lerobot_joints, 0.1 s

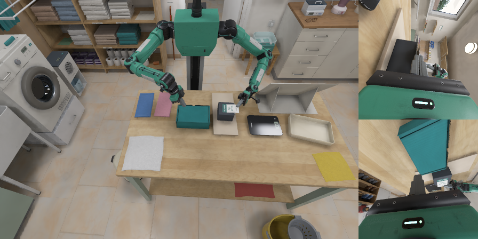R joints 80 29 -71 84 92 -79 153, 685 -65 1104, 9 44 -89, -98 20 0, 0. L joints -4 56 -17 108 -12 14 151, 580 314 975, 79 -61 -1, 0 -2 100, 0. Torso joints 707. Base. Camera 1433 0 1988, -58 -8 -81, -7 100 -5
{"right_j1.pos": 80.3, "right_j2.pos": 29.5, "right_j3.pos": -71.2, "right_j4.pos": 84.0, "right_j5.pos": 91.6, "right_j6.pos": -78.6, "right_j7.pos": 153.4, "right_grip.pos": 0, "left_j1.pos": -4.0, "left_j2.pos": 56.3, "left_j3.pos": -17.4, "left_j4.pos": 108.3, "left_j5.pos": -11.5, "left_j6.pos": 14.0, "left_j7.pos": 150.5, "left_grip.pos": 0, "t1.pos": 706.6, "forward.pos": 0.0, "left.pos": 0.0, "turn_left.pos": 0.0}

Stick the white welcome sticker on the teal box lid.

{"right_j1.pos": 80.3, "right_j2.pos": 29.4, "right_j3.pos": -71.2, "right_j4.pos": 83.9, "right_j5.pos": 91.6, "right_j6.pos": -78.6, "right_j7.pos": 153.3, "right_grip.pos": 0, "left_j1.pos": -3.4, "left_j2.pos": 57.9, "left_j3.pos": -18.3, "left_j4.pos": 109.2, "left_j5.pos": -12.0, "left_j6.pos": 12.5, "left_j7.pos": 150.5, "left_grip.pos": 0, "t1.pos": 706.6, "forward.pos": 0.0, "left.pos": 0.1, "turn_left.pos": 0.0}
